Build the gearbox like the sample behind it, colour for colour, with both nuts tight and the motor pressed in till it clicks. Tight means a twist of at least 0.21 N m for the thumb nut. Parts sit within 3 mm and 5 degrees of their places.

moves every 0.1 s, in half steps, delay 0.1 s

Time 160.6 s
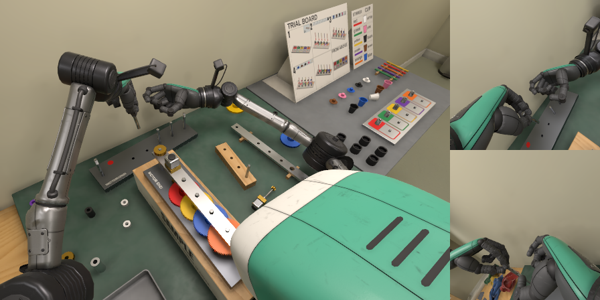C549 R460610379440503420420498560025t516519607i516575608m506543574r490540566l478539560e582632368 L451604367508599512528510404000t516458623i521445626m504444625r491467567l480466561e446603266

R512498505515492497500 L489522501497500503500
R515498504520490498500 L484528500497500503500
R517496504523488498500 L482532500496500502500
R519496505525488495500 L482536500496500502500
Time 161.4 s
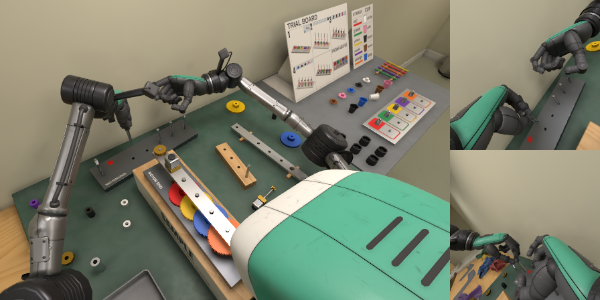C549 R468610382455534417411486543025t516519607i516575608m506543574r490540566l478539560e579624368 L445619367504600508527506404000t516458623i521445626m504444625r491467567l480466561e444610264

R520498504528486495500 L493538499
R520496504529486496500 L497532500500500500500
R522496502529486496500 L501528498
R520498501529486496500 L500522497
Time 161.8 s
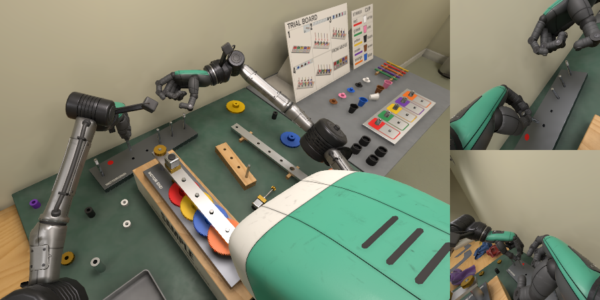C549 R473610383465553423406481530025t516519607i516575608m506543574r490540566l478539560e576619368 L443627367503600507527506404000t516458623i521445626m504444625r491467567l480466561e442614262

R518500500529486496500 L498518499
R517504498528486495500 L498512499
R515506497528486495500 L500506500
R515508497529486496500
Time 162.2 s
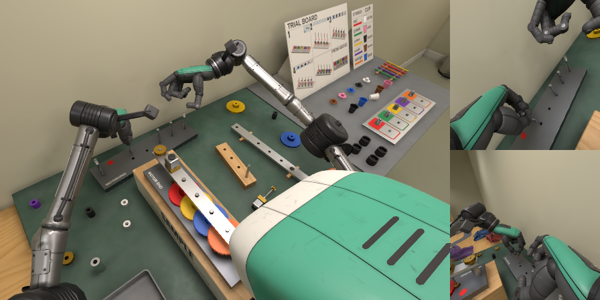C549 R477612383475569433403479515025t516519607i516575608m506543574r490540566l478539560e575615367 L443631367503600507527506404000t516458623i521445626m504444625r491467567l480466561e442615262

R518510497529486496500
R518512497531486494500e510482501
R518512497531486494500
R518510494528486495500
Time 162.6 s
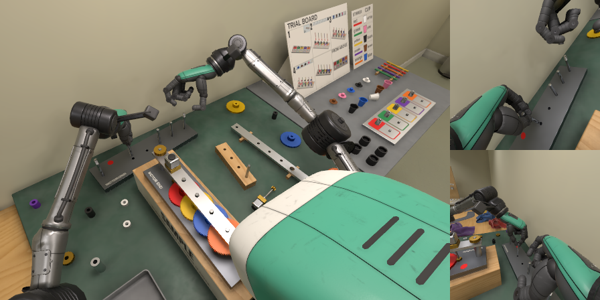C549 R481615383483582446402481502025t516519607i516575608m506543574r490540566l478539560e576612368 L443631367503600507527506404000t516458623i521445626m504444625r491467567l480466561e442616262

R516510493528486495500
R518510494529486496500
R519512495529486496500
R518512494529488496500
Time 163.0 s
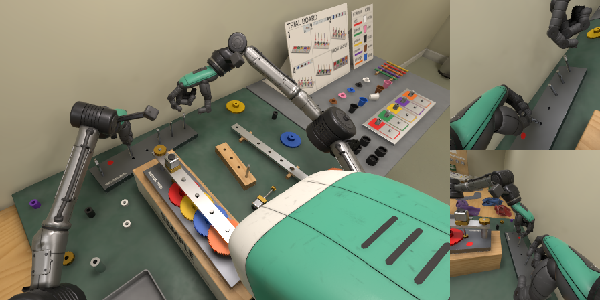C549 R485618383491593464402486488025t516519607i516575608m506543574r490540566l478539560e579610368 L443631367503600507527506404000t516458623i521445626m504444625r491467567l480466561e442616262

R518512494527488496500
R517510496524488496500
R514510496524488496500
R511508496521490497500
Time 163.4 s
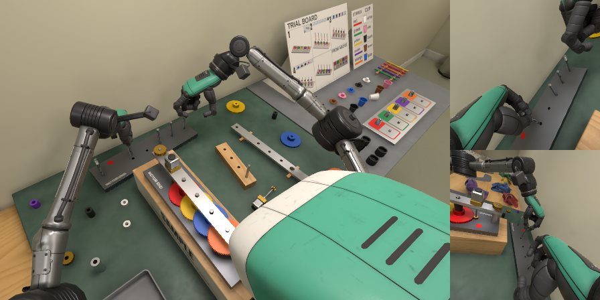C549 R489621383497599485403493475025t516519607i516575608m506543574r490540566l478539560e583609369 L443631367503600507527506404000t516458623i521445626m504444625r491467567l480466561e442616262

R509506495517492496500
R508504496513494497500
R507502498511494499500
R506502499
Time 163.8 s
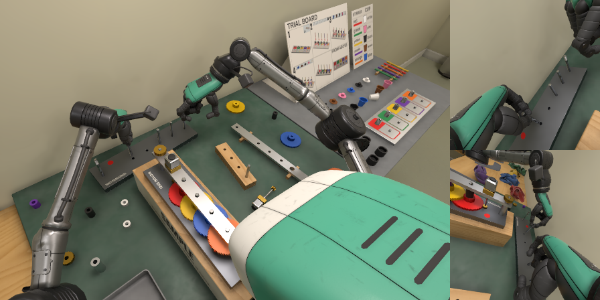C549 R491622383499600496405498470025t516519607i516575608m506543574r490540566l478539560e584609369 L443631367503600507527506404000t516458623i521445626m504444625r491467567l480466561e442616262

R504500498503498500500
hold
hold
L501502498
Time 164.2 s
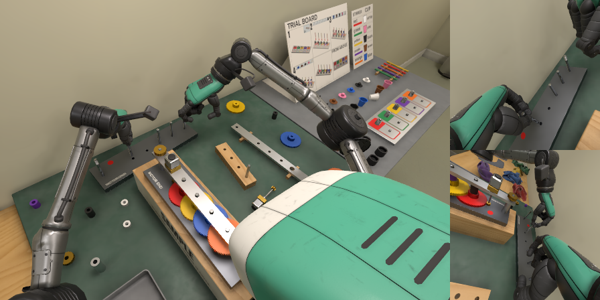C549 R492623383500600500405500468025t516519607i516575608m506543574r490540566l478539560e585609369 L443631367503600507527506404000t516458623i521445626m504444625r491467567l480466561e442616262

L501504498
L501506498
L504508498
L504508498502500501500
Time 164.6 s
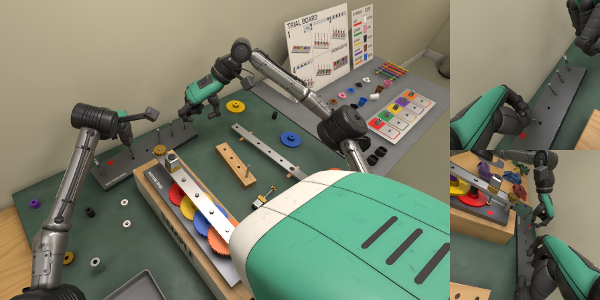C549 R492623383500600500405500468025t516519607i516575608m506543574r490540566l478539560e585609369 L443632367503600507527506404000t516458623i521445626m504444625r491467567l480466561e442616261

L501504498
hold
hold
L500500500
L500502500
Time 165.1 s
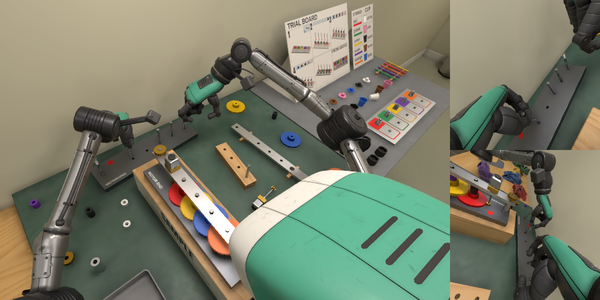C549 R492623383500600500405500468025t516519607i516575608m506543574r490540566l478539560e585609369 L443633367502600507527507404000t516458623i521445626m504444625r491467567l480466561e441617261

L500504500
L503504500
L503504500
L500504500
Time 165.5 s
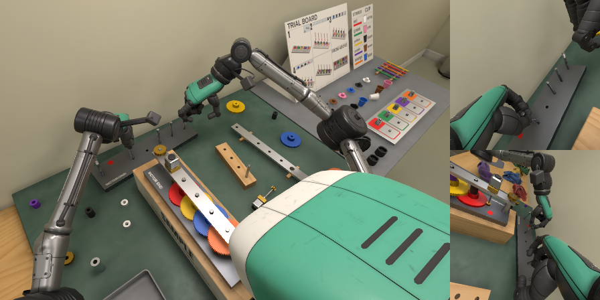C549 R492623383500600500405500468025t516519607i516575608m506543574r490540566l478539560e585609369 L444634367502600507527506404000t516458623i521445626m504444625r491467567l480466561e441618261

L498506499
hold
L501502498
hold
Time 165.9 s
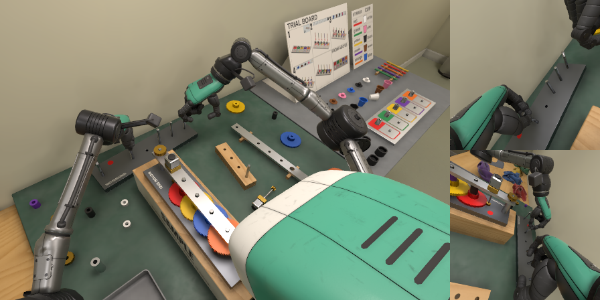C549 R492623383500600500405500468025t516519607i516575608m506543574r490540566l478539560e585609369 L444635367502600507527507404000t516458623i521445626m504444625r491467567l480466561e441618261

hold
hold
L500502500
L500506500
L500508500e501496496
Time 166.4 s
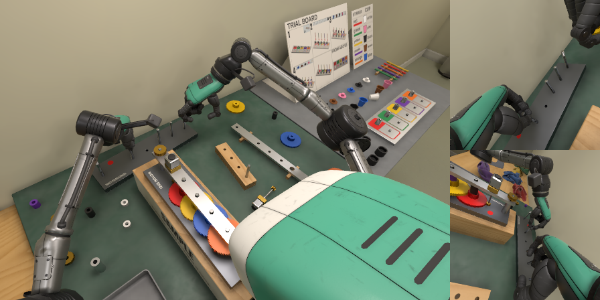C549 R492623383500600500405500468025t516519607i516575608m506543574r490540566l478539560e585609369 L444636367502600507527507404000t516458623i521445626m504444625r491467567l480466561e441619260

L500506500
L501504498
L501508498
hold
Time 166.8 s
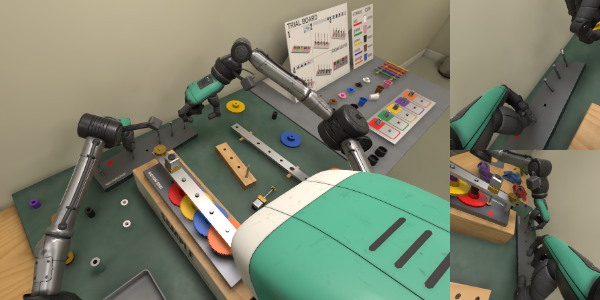C549 R492623383500600500405500468025t516519607i516575608m506543574r490540566l478539560e585608368 L444638367502600507527506404000t516458623i521445626m504444625r491467567l480466561e441618260

L500500500
Lt499502501i499498500m499501501
Lt499503501i499497500m499502500
Lt499504501i499496500m499503500
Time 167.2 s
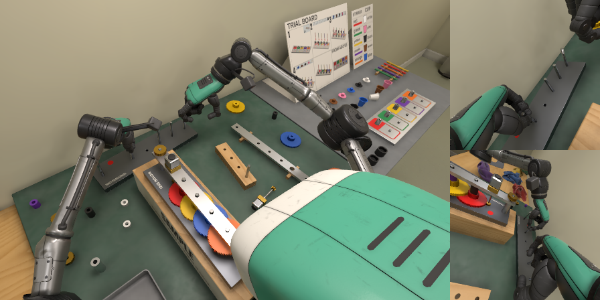C549 R492623383500600500405500468025t516519607i516575608m506543574r490540566l478539560e585608368 L444638367502600508527507404000t515459624i521444626m504444625r491467567l480466561e441618260

Lt499502500i499498500m500503500
Lt500500499i500501500m501501501
L500500500t500498499i501502500m501499500
Li501503500m501498500
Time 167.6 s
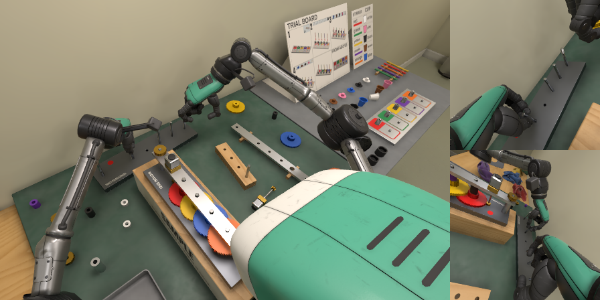C549 R492623383500600500405500468025t516519607i516575608m506543574r490540566l478539560e585608368 L443638367502600507527507404002t515461624i520442626m504447626r491467567l480466561e441618260

Lt501497500i501504500m500496500
Lt501495500i500505499m500496500
Lt501494499i500506498m500496500
Lt503505500i500502499m500499500
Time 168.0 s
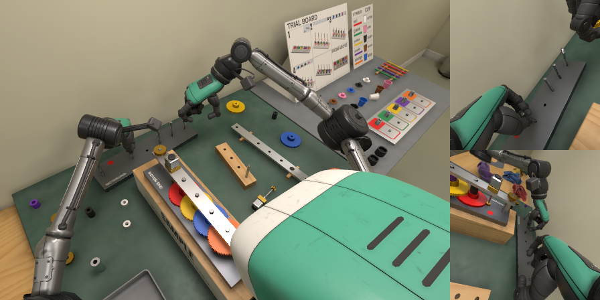C549 R492623383500600500405500468025t516519607i516575608m506543574r490540566l478539560e585608368 L443638367502600507527507404000t515458624i521446625m504442625r491467567l480466561e441619260

Lt505503499i499499500m500502500
Lt506503499i499497500m500504500
Lt500506500i499496501m500504500
Lt496508500i499496500
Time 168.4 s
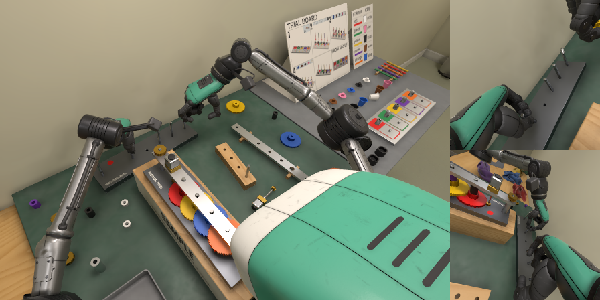C549 R492623383500600500405500468025t516519607i516575608m506543574r490540566l478539560e585608368 L443638367502600507527507404003t521462623i521444625m504444626r491467567l480466561e441619260

Lt495509501i500499501m500501500
Lt497507501i501501500
Li501502500m500499500
Lt499502500
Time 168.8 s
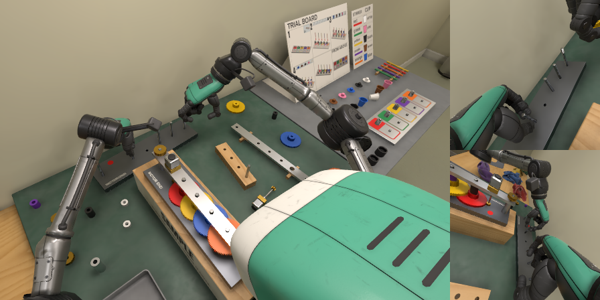C549 R492623383500600500405500468025t516519607i516575608m506543574r490540566l478539560e585608368 L443638367502600507527507404012t516472624i521443626m504445626r491467567l480466561e441619260

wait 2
Lt500501500
hold
Rt496514501i504494503m500498503
Rt498521500m500503508 Lt500501500
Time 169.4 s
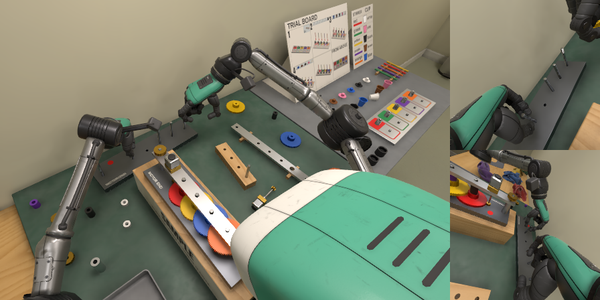C549 R492623383500600500405500468025t516519607i516575608m506543574r490540566l478539560e585608368 L443638367502600507527507404014t515473624i521444626m504444626r491467567l480466561e441619260

Rt498519500i503494503m499503508
Rt499511500i503494502m499502508
Rt498504501i502494502m500500505
Rt498501502i501494502m500499504
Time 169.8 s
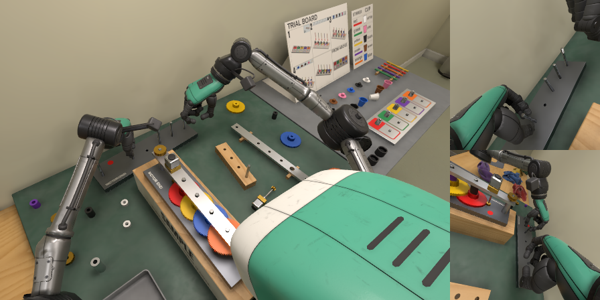C549 R492623383500600500405500468002t513540607i521567612m505545584r490540566l478539560e585608368 L443638367502600507527507404014t515473624i521444626m504444626r491467567l480466561e441619260

Rt498499504i500493502m500499504
Rt499497505i500493501m500499504
Rt499496507i500493501m500499504
Rt498496507i499493501m500499504
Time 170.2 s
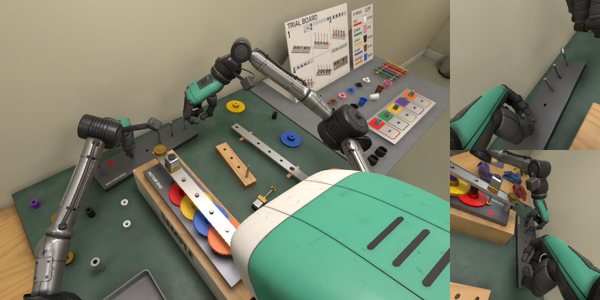C549 R492623383500600500405500468000t511538613i522558614m506544589r490540566l478539560e585608368 L443638367502600507527507404014t515473624i521444626m504444626r491467567l480466561e441619260

Rt498496506i499493501m500500504
Rt498497504i499493500m500500505
Rt499497503i500493500m500500505
R501500498t499497503i500493500m500500504 L500498500
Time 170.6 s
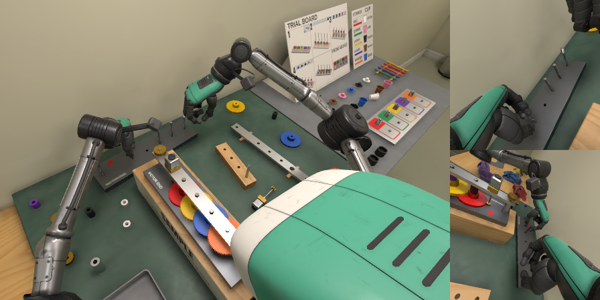C549 R492623383500600500405500468000t508534619i521550615m506543594r490540566l478539560e585608368 L443638367502600507527507404014t515473624i521444626m504444626r491467567l480466561e441619260

R504500495t499497502i499493499m500500504 L498498506
R509498492501502498500t498496502i499496500m500500504 L498496509
R517498488500504500500i500499502m500500504 L499490504
R523500485500506500500m500501505 L501486498
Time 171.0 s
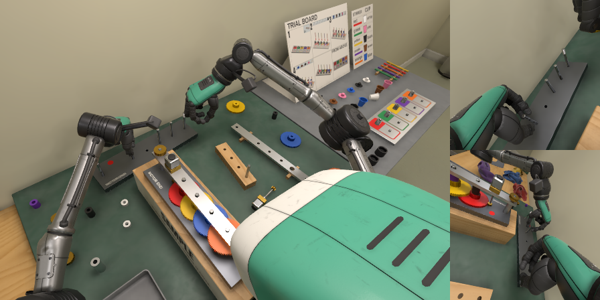C549 R493623382500600500405500469000t507530622i520543615m505543600r490540566l478539560e587609369 L443638368502600507527506404014t515473624i521444626m504444626r491467567l480466561e442618261

R528500479500508500500t500499501i500502503m500501505 L501486498
R535500474500510500500i500503503m500501505 L501482498
R540500471500510500500i500504503m499501504 L501474498
R545500467500512500500i500504503m499501504 L500466500
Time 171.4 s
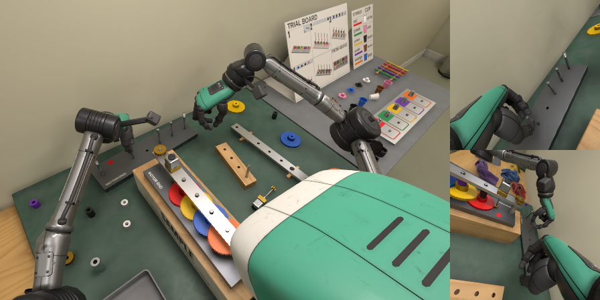C549 R500623377500600500403500475003t506528624i520546619m505544606r490540566l478539560e595610369 L443634368502600508527507404014t515473624i521444626m504444626r491467567l480466561e442617261

R550498461498512499500i500504503m499502504e560498493 L498458499500502500500
R555498460498514499500m500502504 L494454492499506502500
R556498458500514500500i500503503m500502504 L487458481499510502500
R557500456498514499500i500503502m500502504 L481468473497514500500
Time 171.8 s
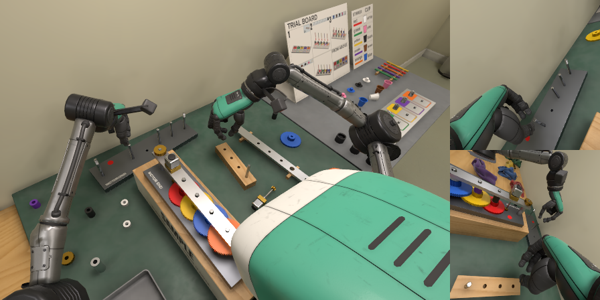C549 R512623367499600501401500486006t506528624i520551623m505547612r490540566l478539560e611611367 L442624366502600507523506403014t515473624i521444626m504444626r491467567l480466561e443612262

R557500459498514499500i500504502m500502504 L471480463496520502500
R552502463498512499500m500502504 L466490456496524502500
R542504465498510499500m500502504 L466498451496526502500
R531510472498508499500m500502504 L464500449496526502500
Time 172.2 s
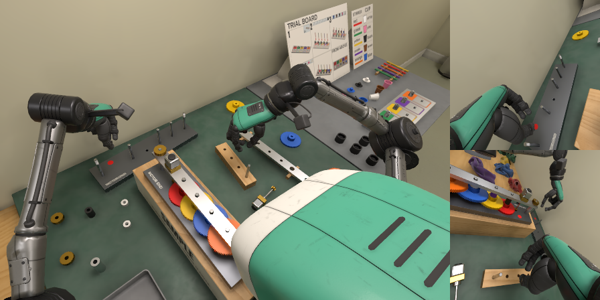C549 R523623360500600500400500495009t506528624i520555625m505549616r490540566l478539560e621611364 L436622358502600504509504400014t515474624i521444626m504444626r491467567l480466561e441612259

R521518478500506500500m500502504 L463500448496526502500
R513522485m500503504 L464502449496526502500
R509522489m500503504 L464508449496528502500e489502470
R506518492m499504504e514500493 L467516452497528500500
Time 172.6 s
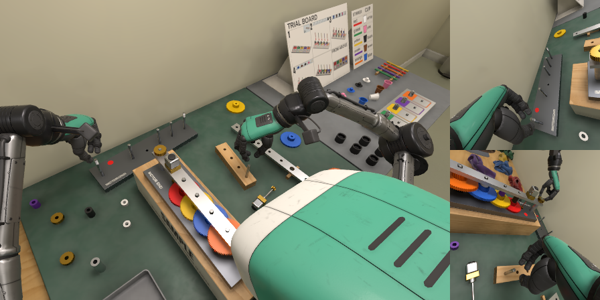C549 R527628355499600500400500499011t506528624i520555625m505553622r490540566l478539560e628613360 L427623346500600501486501401014t515474624i521444626m504444626r491467567l480466561e437614250

R504512495 L469524456497526500500
R503504497 L474528463500524500500
L477532468500522500500
L481528473500518500500
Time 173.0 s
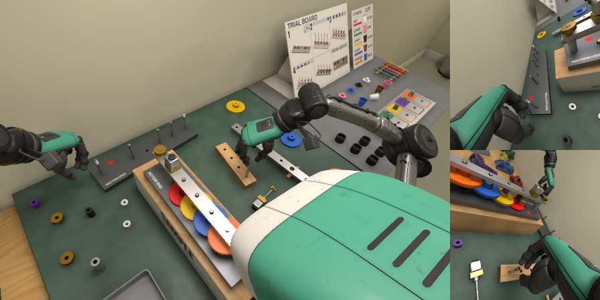C549 R528630354500600500400500499013t506528624i520555625m504555625r490540566l478539560e630613360 L420629337500600500467500405014t515474624i521444626m504444626r491467567l480466561e436617246

L485520480500514500500
L489514485498510499500
L492508491498506499500
R500500500 L498504496500504500500
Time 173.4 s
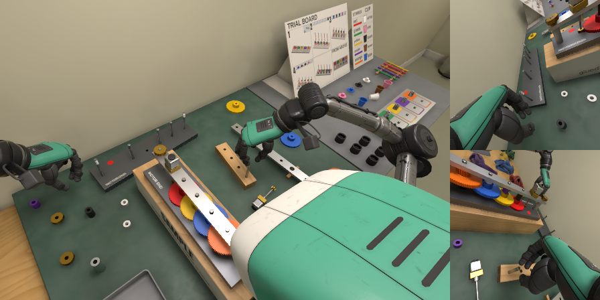C549 R527630354500600500400500499013t506528624i520555625m504555625r490540566l478539560e630613360 L418632334501600500460500409014t515474624i521444626m504444626r491467567l480466561e435619244

L500502497
hold
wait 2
Rt510499501i501500500
hold
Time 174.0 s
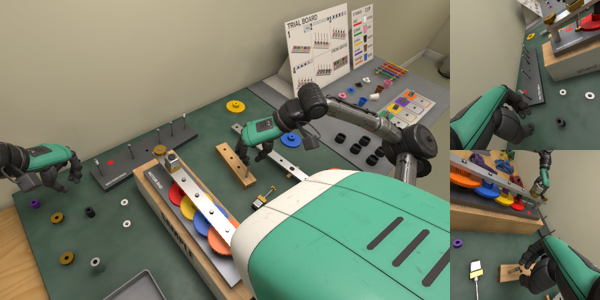C549 R527630355500600500400500499013t506528624i520555625m504555625r490540566l478539560e630613360 L418633334500600500459500409014t515474624i521444626m504444626r491467567l480466561e435619244

hold
hold
hold
Rt500501500
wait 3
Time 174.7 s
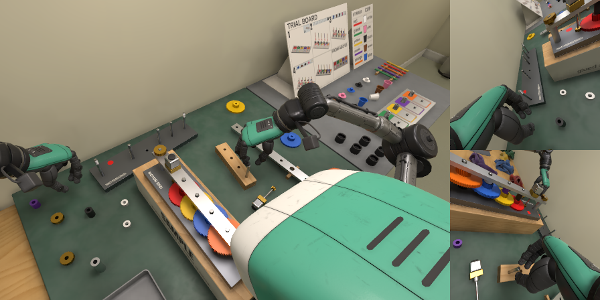C549 R527630355500600500400500499013t516528625i521555625m504555625r490540566l478539560e630613360 L418633334500600500459500409014t515474624i521444626m504444626r491467567l480466561e435619244

R500502500
R500504500
R498510499
R497516497
R497522497
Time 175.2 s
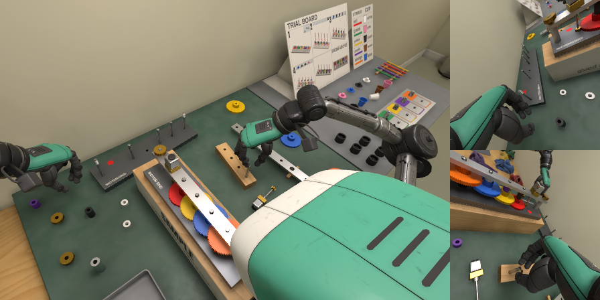C549 R527632354500600500400500499013t516528625i521555625m504555625r490540566l478539560e630613360 L418633334500600500459500409014t515474624i521444626m504444626r491467567l480466561e435619244

R500524497
R500522497
R500518500
R500512500
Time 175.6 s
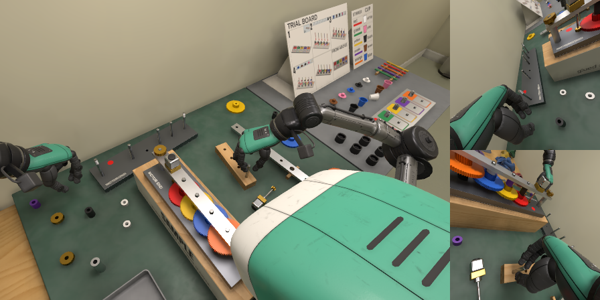C549 R527637354500600500400500499013t516528625i521555625m504555625r490540566l478539560e631614359 L418633334500600500459500409014t515474624i521444626m504444626r491467567l480466561e435619244

R500506500
R500502500
hold
hold
R506500499
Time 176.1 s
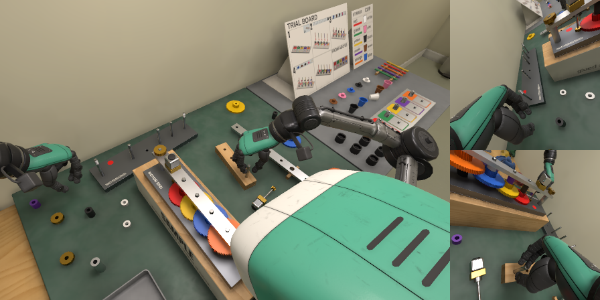C549 R527638354500600500400500499013t516528625i521555625m504555625r490540566l478539560e631615359 L418633334500600500459500409014t515474624i521444626m504444626r491467567l480466561e435619244

R508500499
hold
R503498500
hold
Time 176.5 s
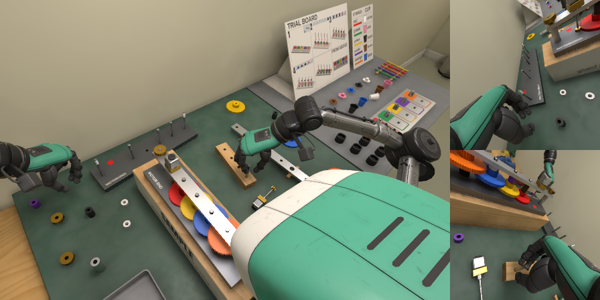C549 R528638354500600500400500499013t516528625i521555625m504555625r490540566l478539560e632615358 L418633334500600500459500409014t515474624i521444626m504444626r491467567l480466561e435619244

hold
Rt500507500
Rt499506500
Rt500507500
Rt501508499
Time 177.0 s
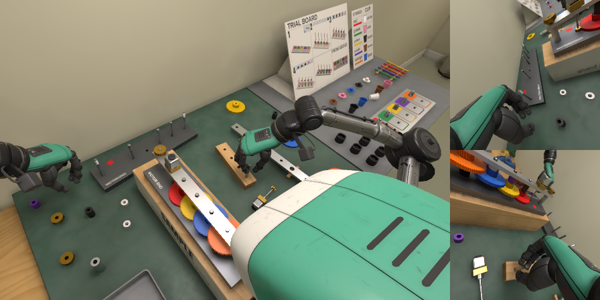C549 R528638354500600500400500499009t516532625i521555625m504555625r490540566l478539560e632615358 L418633334500600500459500409014t515474624i521444626m504444626r491467567l480466561e435619244

Rt501508499
hold
hold
Rt500502500m501500500
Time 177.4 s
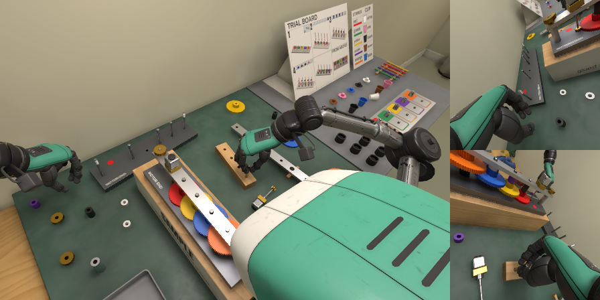C549 R528638354500600500400500499001t517540624i521555625m504556625r490540566l478539560e632615358 L418633334500600500459500409014t515474624i521444626m504444626r491467567l480466561e435619244

Rt500503499
Rt499503499
Rt499503499i499500500m501499500
Ri499498500m500498500
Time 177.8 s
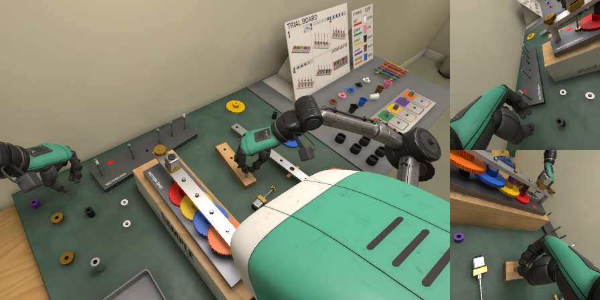C549 R528638354500600500400500499000t517541624i521556625m504556625r490540566l478539560e632615358 L418633334500600500459500409014t515474624i521444626m504444626r491467567l480466561e435619244

Rt498506498m500497500
Rt497507497i499497499m499496499
Rt496509496
Rt497510496i500498499m499496498
